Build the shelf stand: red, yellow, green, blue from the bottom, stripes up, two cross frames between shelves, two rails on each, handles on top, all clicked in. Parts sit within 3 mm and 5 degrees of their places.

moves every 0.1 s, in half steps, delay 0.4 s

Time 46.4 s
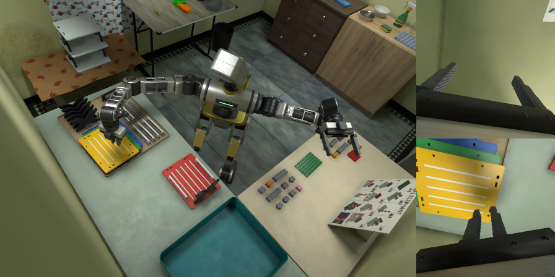C554 R423775426500600500593501463020e433744493 L656698379509517402600500509110e684746461

B480500471
R498498506 L498498503 B468501455
B459502442
L499498502 B454503434
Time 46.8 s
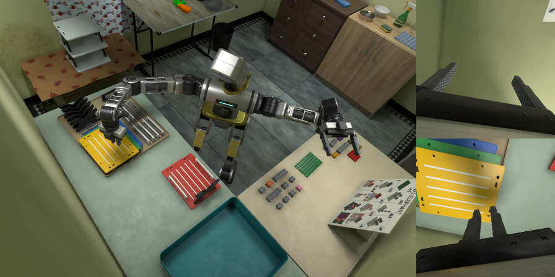C554 R423775426500600500593500463020e433744494 L655698379508517402600500509110e684746461

L500500500 B453503431
R500500500 B455503434
B459503441
B467502452
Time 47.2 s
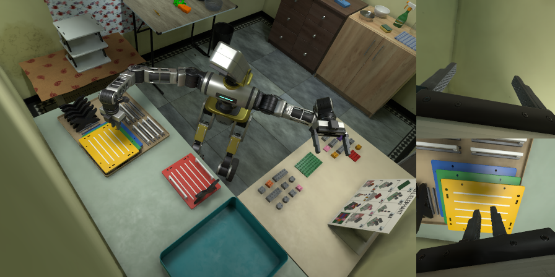C554 R417775456500600500588500452020e436744521 L643698380497517402600500497110e681746458

B478501467
R501502496 L499502497 B490500484
L499502497 B504500491
R501500496 L504502498 B518500484
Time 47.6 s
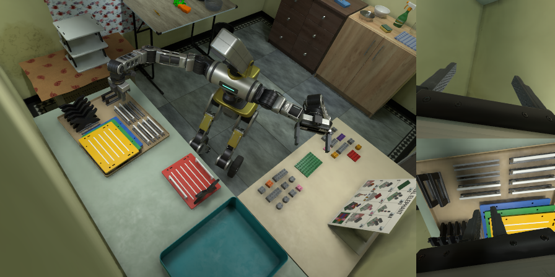C554 R417775503500600500577500436020e448744563 L623698385478517404597500477110e676746454

R497502498 L498502496 B531499468
B543498454
L494500498 B553497443
R499502502 B560497436
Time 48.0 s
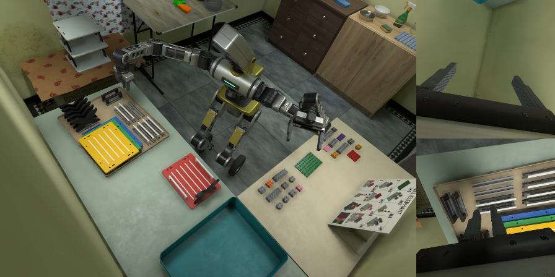C554 R419775518500600500572500431020e453744576 L616698387471517406596500471110e673746451

L496500499 B562496433
B562496434
B558496437
B552497444
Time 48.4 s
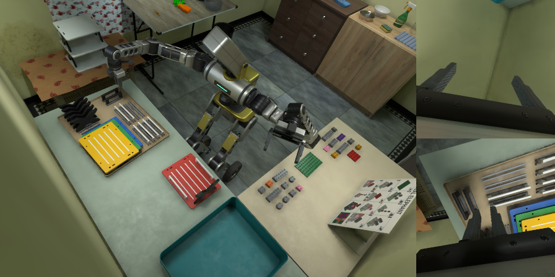C554 R406775525500600500563500423020e447744578 L586698370460517410591500459110e650746427

B542498455
L504498501 B530499468
R501498498 B515500482
L509498501 B504500499
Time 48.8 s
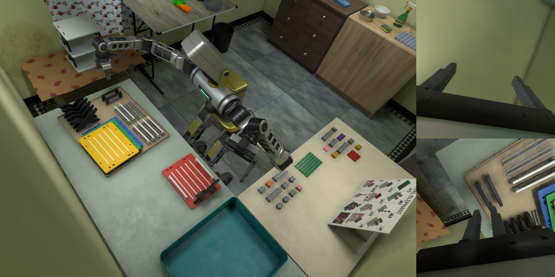C554 R388775540500600500547500412020e439744584 L533698352443517420582500442110e609746396

B499500517
R501498498 B499500534
R499500494 L501502498 B500500548
B501500559
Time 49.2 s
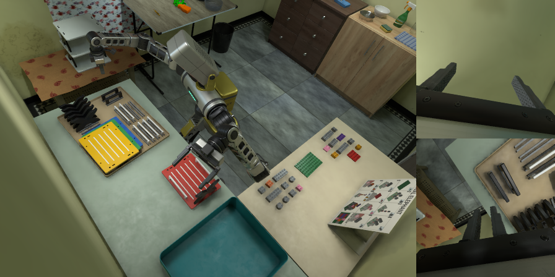C554 R379775549500600500537500407020e435744588 L505698347435518426575500434110e585746383

R499500497500498500500 B501500566
B500500567
B500500563
L502500501 B500500554
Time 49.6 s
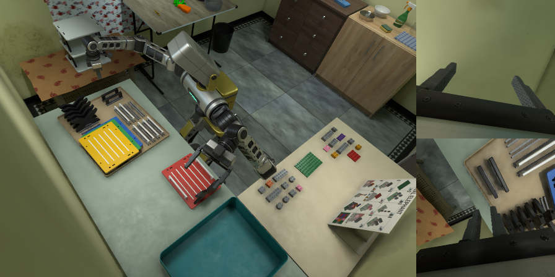C554 R377775535500600500546500411020e429744578 L520698346442517421581500441110e596746388

L500500500 B500500541
R499500502 B500500525
L497500501
R499500504500502500500 L496500499
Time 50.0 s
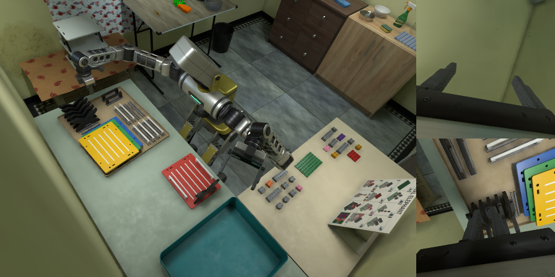C554 R374775503500600500563500422020e416744556 L552698346458517411590500457110e617747402

L496500499
hold
hold
hold
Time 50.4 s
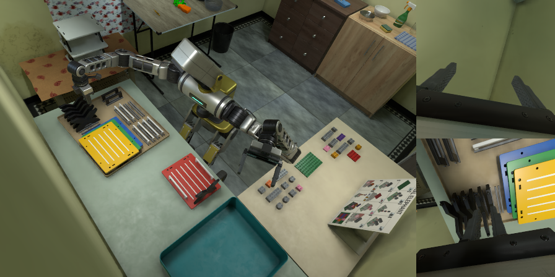C554 R374775489500600500569500428020e412744545 L565698348466517408594500465110e626747409

R499500483500496500500
R500504467500494500500
R500524471
R500544486
R499546497
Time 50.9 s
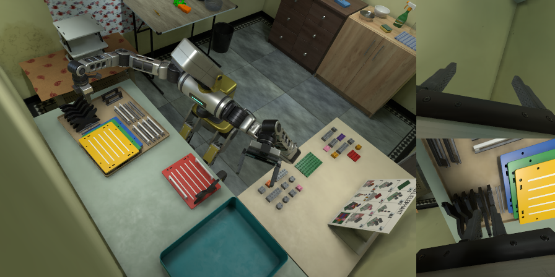C554 R374775490500600500568500427020e413744546 L564698347466517408594500465110e625746409

R500534500
R500518500
hold
hold
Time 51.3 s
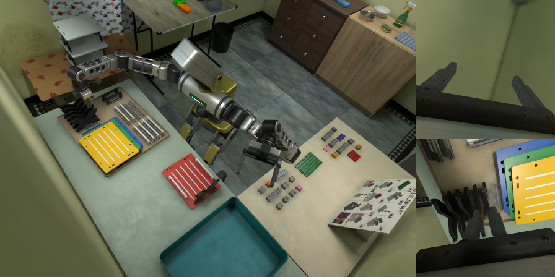C554 R374780485500600501570500429020e412746543 L564698347466517408594500465110e625746409

hold
R494514494
R488532489
R484546484498500499500
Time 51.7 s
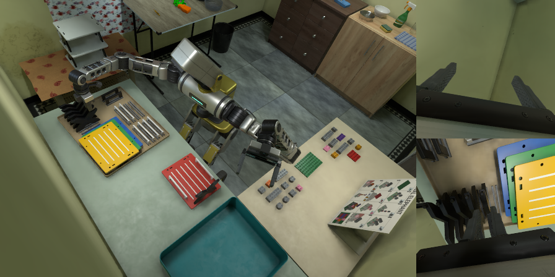C554 R374785485500600500570500429020e412748544 L564698347466517408594500465110e625746409

R482552483
R484552484
R487548487
R488544489
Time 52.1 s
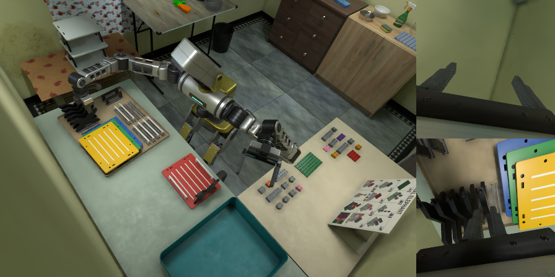C554 R373789483500600500570500429020e412748542 L564698347466517408594500465110e625746409

R489542491
R491538492
R493530493
R496516495
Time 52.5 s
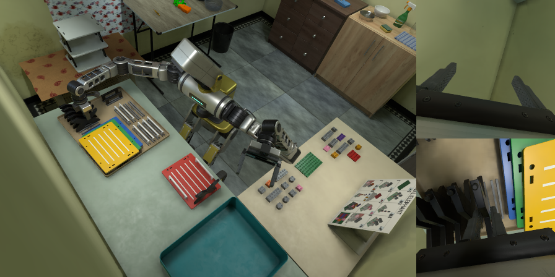C554 R369799480500600500570500429020e411752539 L564698347466517408594500465110e625746409

hold
R502500501
R502500501500500500480
hold
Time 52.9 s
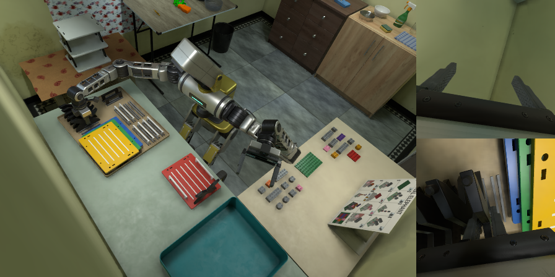C554 R368807479500600500570499429020e411755536 L564698347466517408594500465110e625746409

R500500500
hold
hold
hold
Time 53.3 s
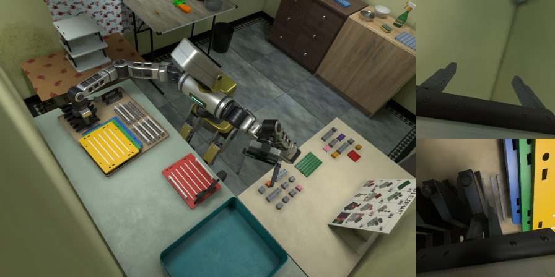C554 R368807479500600500570500429011e411755536 L564698347466517408594500465110e625746409

R500476500e498484499
R500448500
R500416500
R504402498
R517394492
R533400486
R559418477
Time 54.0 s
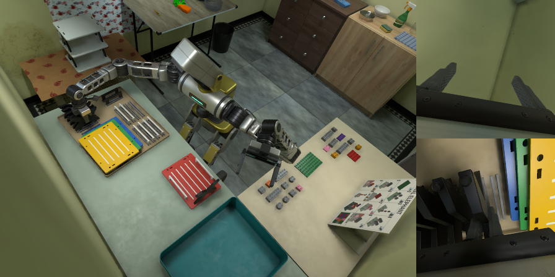C554 R368802479500600500570500429012e411752536 L564698347466517408594500465110e625746409

R580444467e501476496
R594472459500502500500e502478504
R603494458e502484501
R605508457
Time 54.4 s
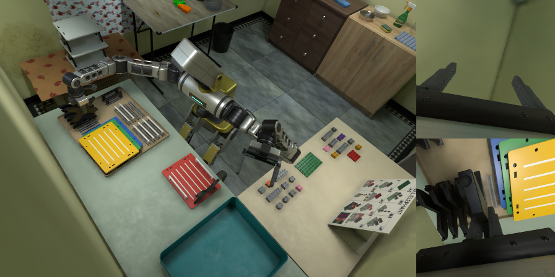C554 R373778477500600499570499429012e411744534 L564698347466517408594500465110e625746409

R604512456501502498500
R604512456
R605512457
R605512457498502499500
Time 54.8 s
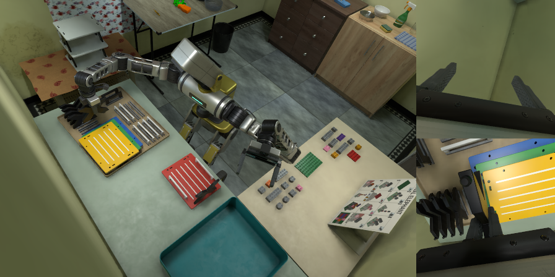C554 R390773469499600500569500428012e411741535 L564698347466517408594500465110e625746409

R604512456e504492455
R604512456499502497500e505494448
R604510456501504498500e510496435
R603510458e513496434
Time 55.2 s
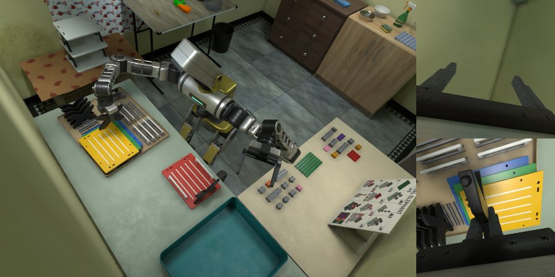C554 R412775460499600500569501427012e411742529 L564698347466517408594500465110e625746409

R603510458498502499500
R603510458498502499500
R604512456
R604512456500502500500
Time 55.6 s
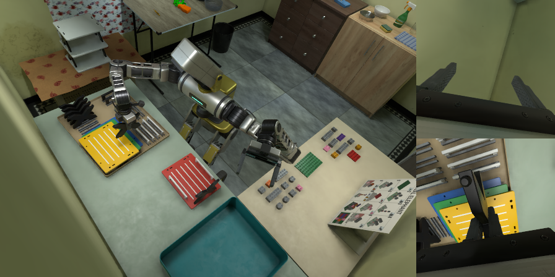C554 R435778451500600500567500426012e413741517 L564698347466517408594500465110e625746409

R603510458
R603508458e552488422
R603510458498502499500
R603512458
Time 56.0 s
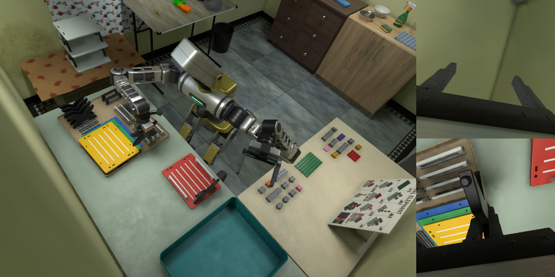C554 R457780442500600500566500425012e418740501 L564698347466517408594500465110e625746409

R599518460
R583538466
R560558475
R533560486
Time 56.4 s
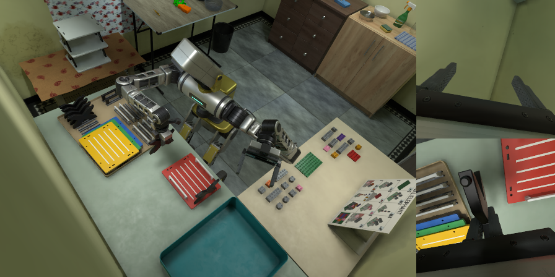C554 R479782433500600500565500424012e429738484 L564698347466517408594500465110e625746409

R512548493
R501526498
R499508502
R499500502
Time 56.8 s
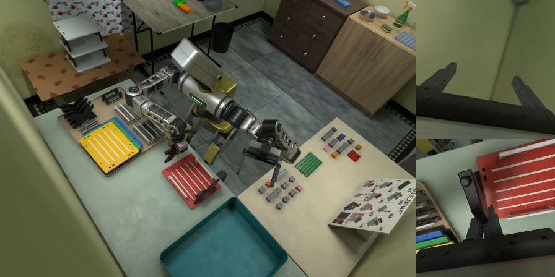C554 R497790426500600500565500424012e441741471 L564698347466517408594500465110e625746409

hold
hold
hold
R500510500
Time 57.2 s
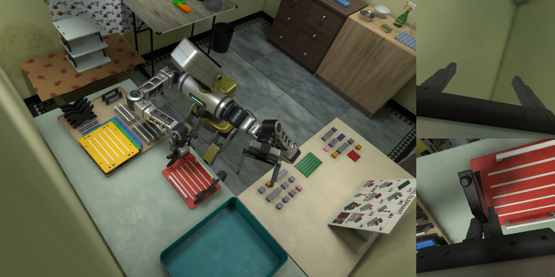C554 R498796425500600500565500424012e442745470 L564698347466517408594500465110e625746409

R500522500
R500528500
R500526500
R500522500
R500518500e500504500
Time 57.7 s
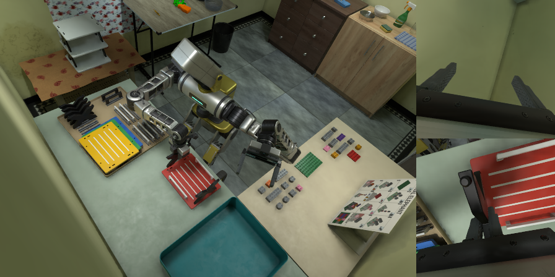C554 R498798425500600500565500424012e442745471 L564698347466517408594500465110e625746409

R500514500e500500500
R500510500
R500510500
R500510500
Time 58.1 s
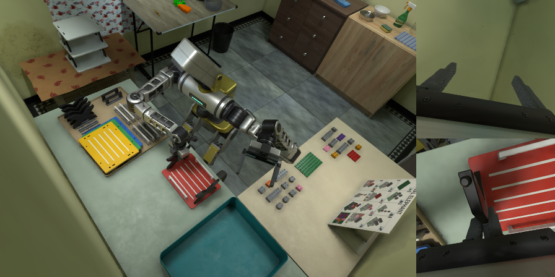C554 R498803425500600500565500424012e442749470 L564698347466517408594500465110e625746409

R500510500
R500510500
hold
hold
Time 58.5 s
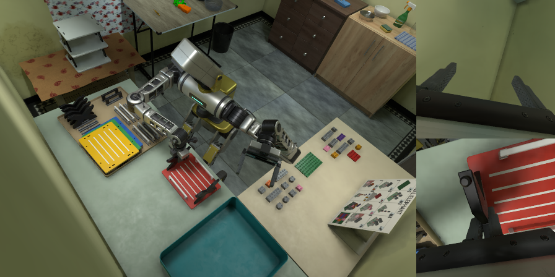C554 R498806425500600500565500424012e442749470 L564698347466517408594500465110e625746409

R500500500
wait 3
R500500500500500500515
R500500500500500500512
hold
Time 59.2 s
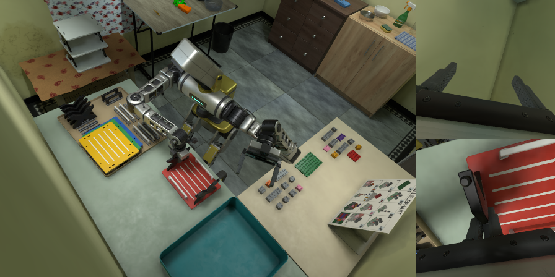C554 R498807425500600500565500424012e442750470 L564698347466517408594500465110e625746409

R500484500
R500464500
R497436501499502502500
R491416503
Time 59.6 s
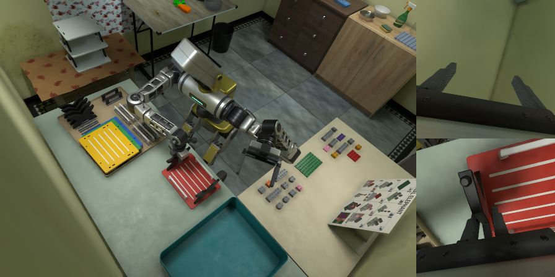C554 R498807425500600500565500424024e442750470 L564698347466517408594500465110e625746409

R474410514502498501500
R455418525503492499500
R432442534500482500500
R416472543500474500500
